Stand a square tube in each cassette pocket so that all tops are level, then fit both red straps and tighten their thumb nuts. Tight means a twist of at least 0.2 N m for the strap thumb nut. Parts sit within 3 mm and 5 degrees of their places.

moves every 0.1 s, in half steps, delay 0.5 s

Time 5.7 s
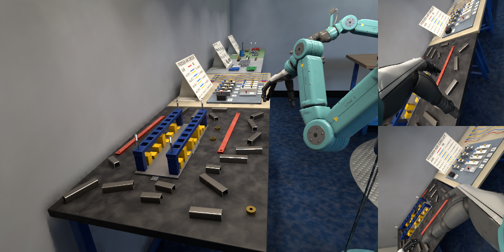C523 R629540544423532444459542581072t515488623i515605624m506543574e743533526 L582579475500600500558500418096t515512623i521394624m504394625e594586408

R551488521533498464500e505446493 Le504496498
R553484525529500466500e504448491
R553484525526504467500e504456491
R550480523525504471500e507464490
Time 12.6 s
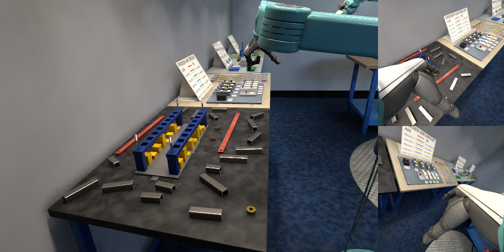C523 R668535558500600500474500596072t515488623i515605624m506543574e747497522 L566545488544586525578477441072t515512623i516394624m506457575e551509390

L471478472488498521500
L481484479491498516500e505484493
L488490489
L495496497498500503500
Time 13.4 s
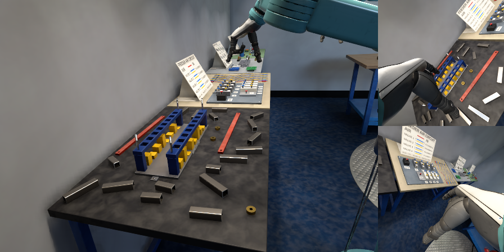C523 R668535558500600500474500596072t515488623i515605624m506543574e747497522 L546536472501600501582500443072t515512623i516394624m506457575e554498385

hold
B502499504
B508496514
B515491527
B522487539
B528485550
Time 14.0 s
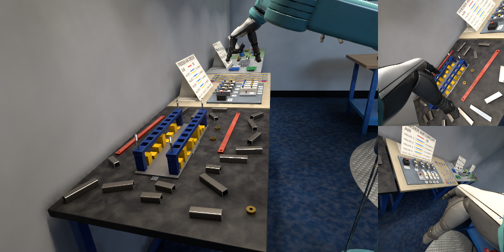C523 R668535558500600500474500596072t515488623i515605624m506543574e747497522 L545535472500600500582500443072t515512623i516394624m506457575e554497385

B533483560
B537481567
B541479572
B542478575
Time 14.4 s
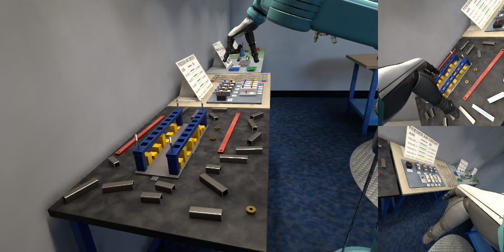C523 R659535562500600500468500595072t515488623i515605624m506543574e742497528 L542535469500600500585500448072t515512623i516394624m506457575e555497384

B542478575
B542479574
B540481570
B536482564
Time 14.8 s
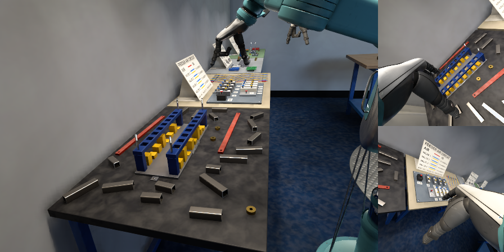C523 R628535572500600500451500587072t515488623i515605624m506543574e717497552 L530535458500600500593500464072t515512623i516394624m506457575e559497377

B531484556
B525486547
B519489536
B513493524
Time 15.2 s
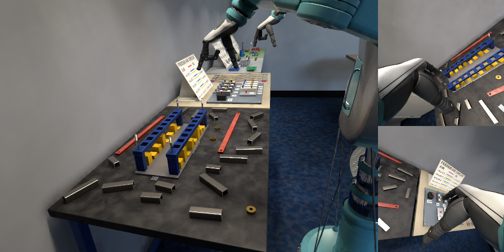C523 R589535576500600500433500574072t515488623i515605624m506543574e680497577 L519535443500600500599500487072t515512623i516394624m506457575e565497371

B506497511
hold
hold
hold
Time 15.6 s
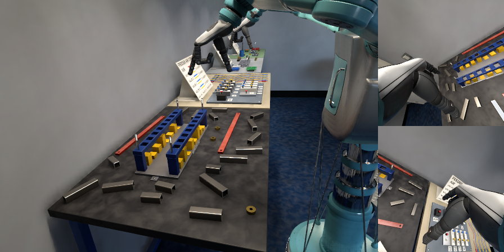C523 R560535573500600500422501562072t515488623i515605624m506543574e648497589 L513535431500600500600500503072t515512623i516394624m506457575e571497366

hold
hold
hold
hold
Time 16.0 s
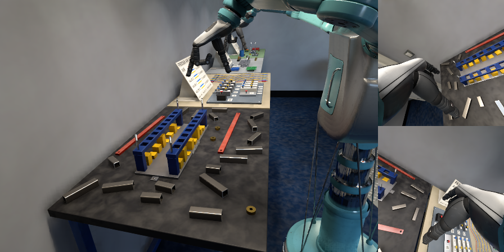C523 R555535572500600500420500560072t515488623i515605624m506543574e639497592 L512535428500600500600500506072t515512623i516394624m506457575e572497365

hold
R500502500 L500502500
R500510500e495520504 L500510500e494520500
R498522501e490544507 L498522501e487542500
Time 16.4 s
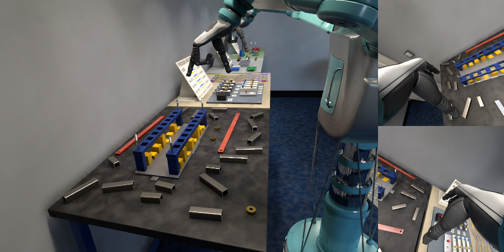C523 R555535572500600500420500560072t515488623i515605624m506543574e640497592 L512535428500600500600500506072t515512623i516394624m506457575e572497365

R498538501e488558508 L496538501e485558500
R496548501e488568510 L498548501e485568498
R498548501e488564510 L500548500e487566500
R500542500e490558507 L500542500e488556502
R500540500499500498500e492556507 L500542500499500498500e488554502
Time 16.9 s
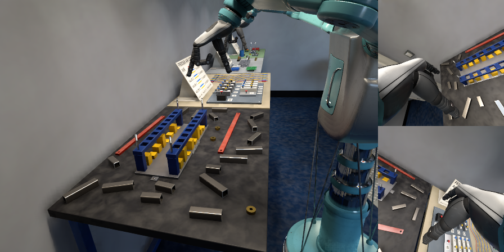C523 R555536572500600500420500560072t515488623i515605624m506543574e639498592 L512536428500600500600500506072t515512623i516394624m506457575e572499365

R498544501e490560507 L498546501e487560500
R498548501e490562507 L498550501e487564500
R500548500e490562507 L500546500e487562500
R502546499e490562507 L502544499e487562500
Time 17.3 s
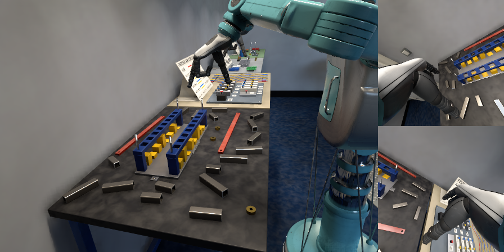C523 R555545572500600500420500560072t515488623i515605624m506543574e637511594 L512545428500600500600500506072t515512623i516394624m506457575e569512365

R500548500e490564507 L500548500e487562498
R500546500e488564508 L500548500e487562500
R500544500e490560507 L500542500e485558500
R502540499e490560507 L502540499e485560500
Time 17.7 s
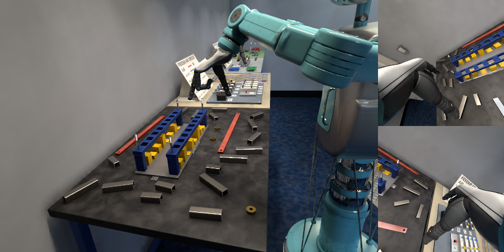C523 R555555572501600499420501560072t515488623i515605624m506543574e635524595 L512555428501600500600499506072t515512623i516394624m506457575e566524365

R502534499e487558506 L502534499e484558501
R502522499501500502500e487550504 L502524499500500500500e485550505
Re490532503 L502510499501500502500e492530502
Le497510503
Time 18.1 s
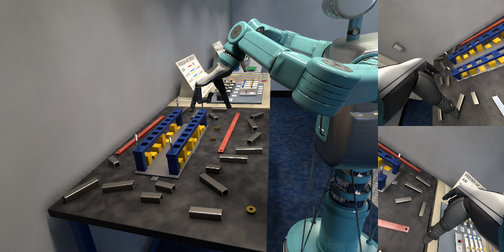C523 R555565572501600499420501560072t515488623i515605624m506543574e633537597 L512565428501600500600499506072t515512623i516394624m506457575e564537365

R502500499 L502498499
hold
hold
hold
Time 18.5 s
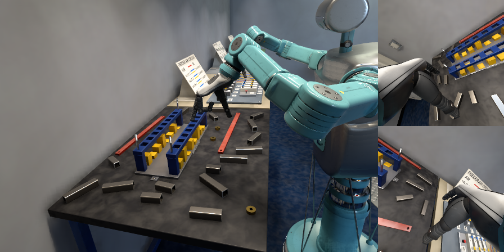C523 R555571572501600499420501560072t515488623i515605624m506543574e630549598 L512571428500600500600500506072t515512623i516394624m506457575e561549365

hold
hold
hold
hold
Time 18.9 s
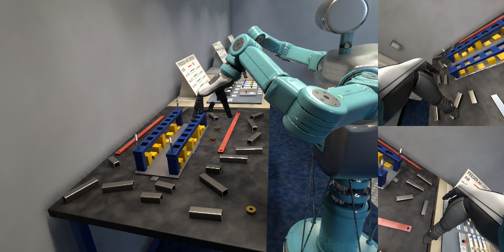C523 R555571572500600500420500560072t515488623i515605624m506543574e630550598 L512571428499600500600501506072t515512623i516394624m506457575e561550365

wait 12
L491508492504492501500
L482518482511484501500
L474528475515476502500t500495501i500504501m500500499
L472536471518470503500t500498501i500502501
L472540471520468504500t500495501i500505501
L473544473521468506500t500492501i500508501
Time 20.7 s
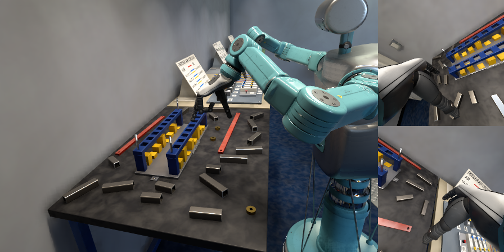C523 R555572572500600500420500560072t515488623i515605624m506543574e630550598 L512572428499600501600500506072t515512623i516394624m506457575e561550365

L473544473519468507500t500488501
L473544473519468507500t500488500i500507500
L475544472517466509500t500490500i500510500
L475544474518466511500t500491500i500511500
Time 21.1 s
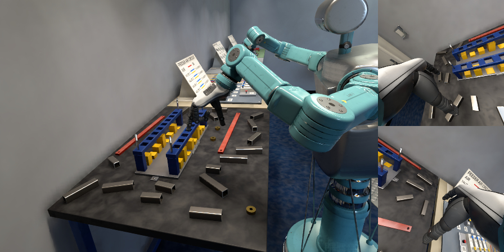C523 R555572572500600500420500559072t515488623i515605624m506543574e630550598 L507577424498599510598500522067t515509624i516397625m506457574e563553362

L476542476517468514500t500490500i500511500
L476544476517468514500t500491500i500511500
L476544476517468514500t500491500i500511500
L475546474515468514500t500493500i500505500
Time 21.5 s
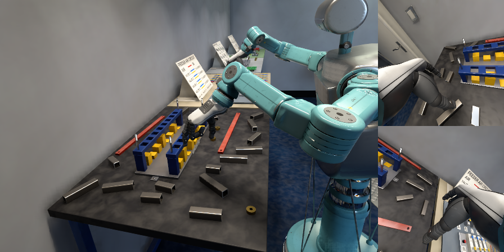C523 R555572572500600500420500559072t515488623i515605624m506543574e630550598 L501587418488596524589500546049t515496625i516408626m506457574e566558358

L476546476513466515500t500498500i500504500
L477546478513466517500t500501499
L479546479511468517500t500496499i500507499m500500499
L479546479511468517500t500498500i500501500m500500501
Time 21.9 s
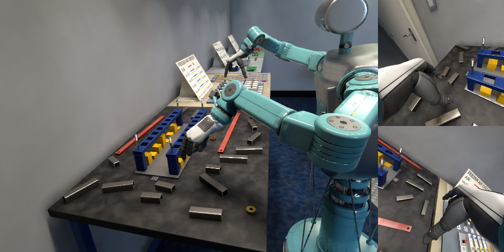C523 R555572572500600500420500560072t515488623i515605624m506543574e630550598 L495596413473591531575500566030t515485625i516422626m506457574e569562355

L483542484509472516500
L488536489506478513500
L494522493502488508500
L497512497501494502500
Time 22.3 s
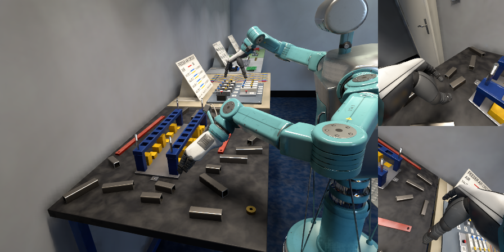C523 R555572572500600500420500560072t515488623i515605624m506543574e630550598 L489605408456584531557500582024t515481624i516428626m506457574e570566355

hold
hold
hold
hold
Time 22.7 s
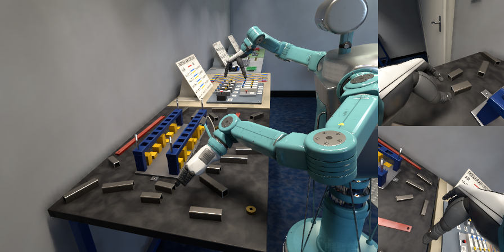C523 R555572572500600500420500560072t515488623i515605624m506543574e630550598 L486613405442577527542500591022t515479625i516428626m506457575e568571357

L491502505
L482506510
L472514512501500502500
L469520516t500499500
L471526513
L474528512t500497500i500503500
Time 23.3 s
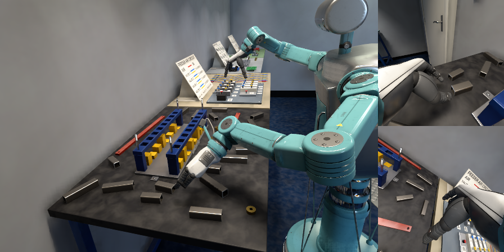C523 R555572572500600500420500559072t515488623i515605624m506543574e630550598 L486614404442577526540500591022t515479625i516428626m506457575e568571358

L482528510t500494500i500506500
L487524506i499506500
L494516502t499495500i499506500
Lt500495500i500506500
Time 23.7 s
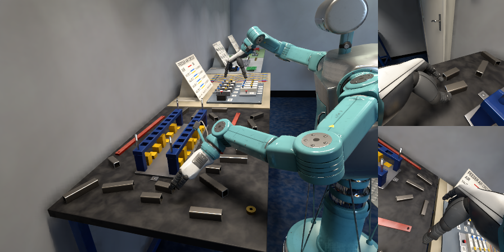C523 R555572572500600500420500560072t515488623i515605624m506543574e630550598 L480617407441577526540500591021t515479625i516428626m506457575e565573362

Lt500495500i500502500
Lt501489497i502513496m500500498
Lt502478492i504524491m500500497
Lt503469487i506533485m500500497
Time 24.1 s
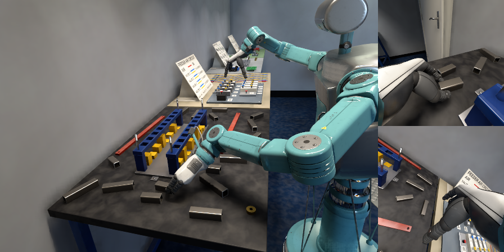C523 R555572572500600500420500560072t515488623i515605624m506543574e630550598 L476622409441577526540500591013t515473625i515433626m506457575e562576366

Lt503469487m500500497
Lt503468487i506532485m500500497
Lm500500497
Lm500500497
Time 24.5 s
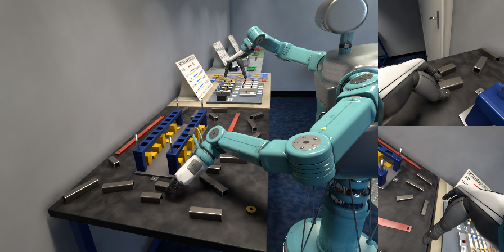C523 R555572572500600500420500559072t515488623i515605624m506543574e630550598 L476623409441577526540500591010t515471625i515436626m506457574e562577366

L500484500
L500458500m500500497
L498432501499504496500e496466493
L498414499493510490500m500500497
L498410499485516484500
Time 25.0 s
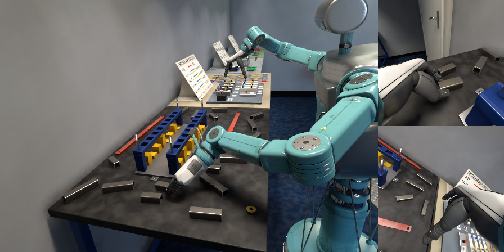C523 R555572572500600500420500560072t515488623i515605624m506543574e630550598 L476623409441576526540500591009t515470624i515437626m506457569e562577366

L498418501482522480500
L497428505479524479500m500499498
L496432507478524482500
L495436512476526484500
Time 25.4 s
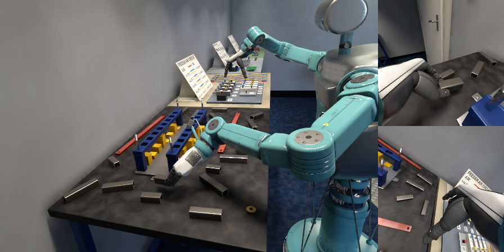C523 R555572572500600500420500560072t515488623i515605624m506543574e630550599 L476615409442577526541500591009t515470624i515437626m507457566e562573365

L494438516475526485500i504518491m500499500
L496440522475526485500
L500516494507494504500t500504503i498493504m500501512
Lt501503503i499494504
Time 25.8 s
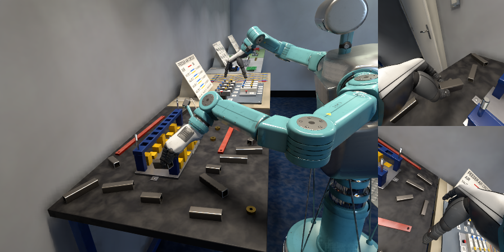C523 R555572572500600500420500560072t515488623i515605624m506543574e630550598 L476597409458588522556505583000t515463623i516445623m507456563e560565365

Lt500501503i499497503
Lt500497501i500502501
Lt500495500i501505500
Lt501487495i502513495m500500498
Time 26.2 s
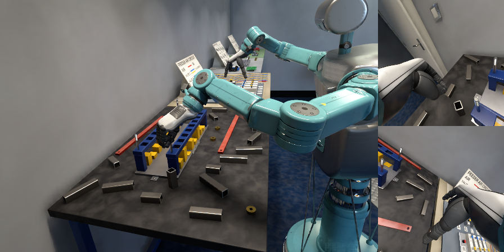C523 R555572572500600500420500560072t515488623i515605624m506543574e630550598 L475585412470594514570511571000t515459621i517450622m507455563e556558370

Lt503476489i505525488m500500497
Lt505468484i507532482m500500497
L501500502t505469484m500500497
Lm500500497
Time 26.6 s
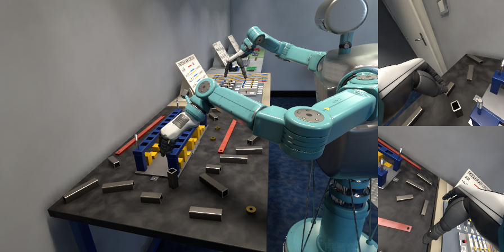C523 R555572572500600500420500559072t515488623i515605624m506543574e630550598 L476590410465592519564509577000t515460625i516445626m507456574e558561367

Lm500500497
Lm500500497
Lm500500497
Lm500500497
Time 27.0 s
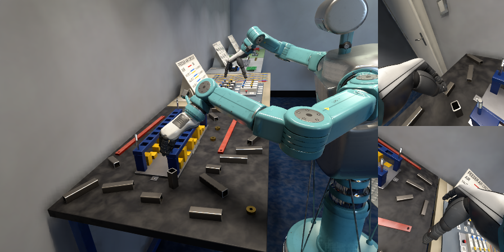C523 R555572572500600500420500560072t515488623i515605624m506543574e630550598 L476591410465592519564509577000t514456624i517449625m507456571e558561367

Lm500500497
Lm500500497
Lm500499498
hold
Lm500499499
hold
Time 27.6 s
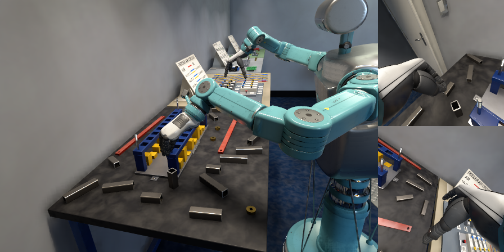C523 R555572572500600500420500560072t515488623i515605624m506543574e630550599 L476591410465592519564509577000t512456623i517449625m507456566e558561367

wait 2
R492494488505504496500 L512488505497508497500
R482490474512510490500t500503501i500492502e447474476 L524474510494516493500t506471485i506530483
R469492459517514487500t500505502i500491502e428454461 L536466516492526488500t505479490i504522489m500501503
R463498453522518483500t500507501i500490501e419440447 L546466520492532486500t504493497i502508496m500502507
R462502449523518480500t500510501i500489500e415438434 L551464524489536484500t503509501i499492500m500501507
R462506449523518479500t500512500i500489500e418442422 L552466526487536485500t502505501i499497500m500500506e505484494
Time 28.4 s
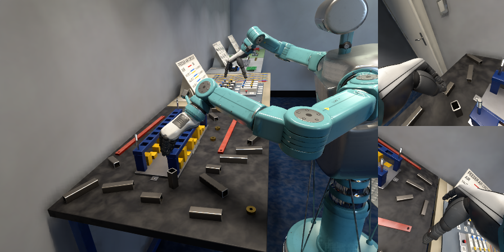C523 R555572572500600500420500560072t515488623i515605624m506543574e630550598 L476591410465592519564509577000t512456623i517449625m507455563e558561367

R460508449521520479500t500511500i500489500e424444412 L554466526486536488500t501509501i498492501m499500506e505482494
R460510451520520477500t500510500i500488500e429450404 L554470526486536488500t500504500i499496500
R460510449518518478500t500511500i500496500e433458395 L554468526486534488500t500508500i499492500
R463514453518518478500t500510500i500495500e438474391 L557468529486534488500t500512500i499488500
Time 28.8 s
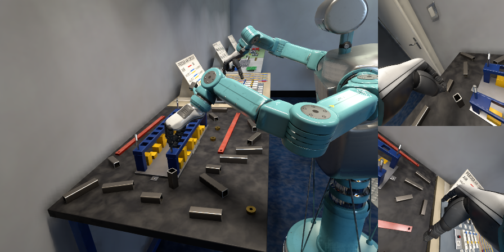C523 R550570565510599510426500567062t515493624i515596626m506543574e616542591 L483584413475595519576507565000t513457624i517449625m507456566e560558365

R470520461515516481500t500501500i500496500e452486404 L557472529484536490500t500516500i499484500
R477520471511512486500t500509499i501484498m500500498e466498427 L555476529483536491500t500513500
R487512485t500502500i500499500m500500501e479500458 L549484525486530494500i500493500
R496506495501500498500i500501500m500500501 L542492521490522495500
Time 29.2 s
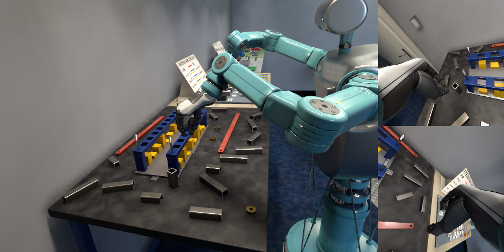C523 R543572555528593522436501577041t515506625i515581626m506543574e600530573 L495578419488598514591505542001t515465624i516442626m506457574e561554363

Rt500499500i500507501 L524500510
R500500500i500503500
hold
L498500501500500500500
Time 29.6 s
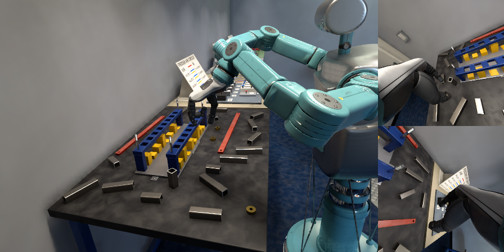C523 R537575547544586528446500584029t515514625i515573625m506543573e590527553 L507572424497600504598502518023t515480624i515426625m506457575e561551364

hold
B501502501
B503509505
B506518510
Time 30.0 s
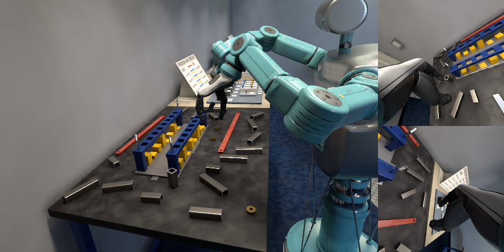C523 R536576546545585529446500584028t515517624i516576626m506543574e589527551 L512571426500600500600500508028t515483624i515424625m506457575e561550364

B509528515
B513537520
L499502498 B515545524
B517551527
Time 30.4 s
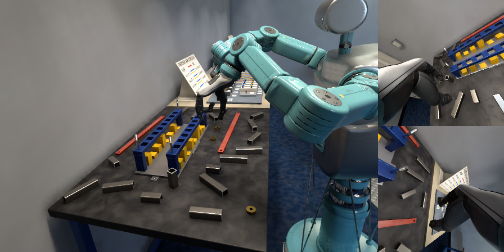C523 R536576546544585528445500584028t515517624i516576625m506543574e589527551 L512571426500600500600500508028t515483624i515424625m506457575e561550364

B518557530
B519561532
B520563534
B521564535
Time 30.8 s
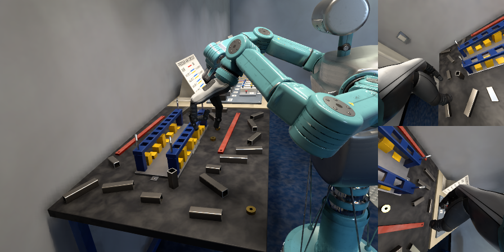C523 R524576528543585531441500581028t515517624i516576625m506543574e578527539 L506571407500600500599500513028t515483624i515424625m506457575e558550350

B520563534
B519561533
B518558531
B517553528
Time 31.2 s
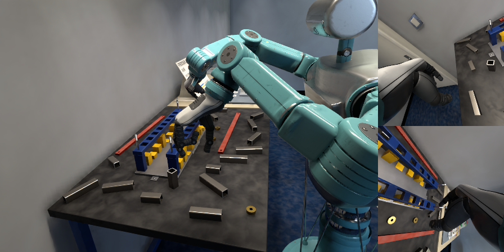C523 R504576492540585535434500575028t515517624i516576625m506543574e558527510 L497571370500600500597500522028t515483624i515424625m506457575e555550320

B516547525
B513539522
B510531517
B507522512
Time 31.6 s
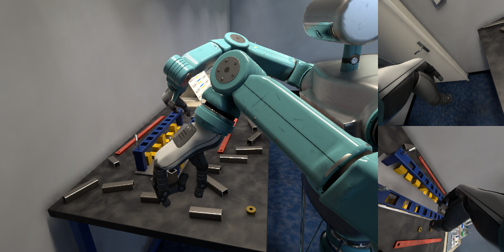C523 R486576452536585539426500568028t515517624i516576625m506543574e538527474 L492571330500600500595500532028t515483624i515424625m506457575e555550286

B505512507
hold
hold
hold
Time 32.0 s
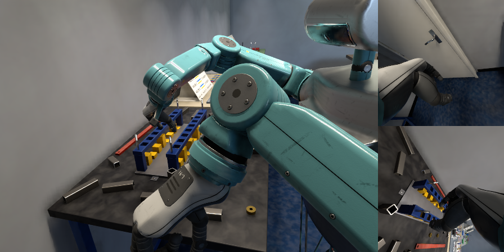C523 R476576424533585541422500563028t515517624i516576625m506543574e525527446 L491571303500600500592500538028t515483624i515424625m506457575e557550260

hold
hold
hold
hold
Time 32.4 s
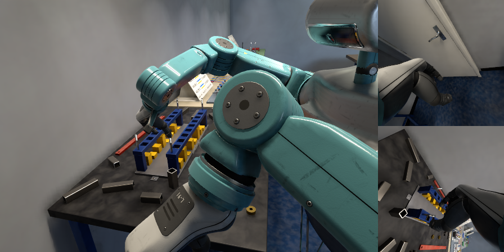C523 R473576414532585542421500561028t515517624i516576625m506543574e521527438 L491571294500600500591500541028t515483624i515424625m506457575e558550252

R498524492504502498500e499502478
R495552484506506494500e492518458
R491582478510510493500
R491600476512512491500
R493598480510510491500e481586445
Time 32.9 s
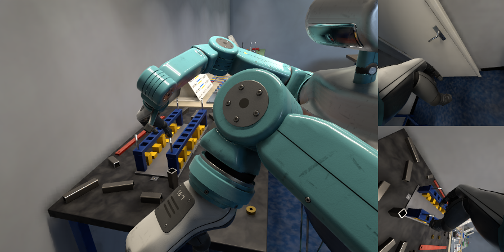C523 R473576415532585542421500561028t515517624i516576625m506543574e521527438 L491571295500600500591500541028t515483624i515424625m506457575e558550252

R495578486508508492500e488582465
R498546494e491554484
R500520498e496526498
R500504500
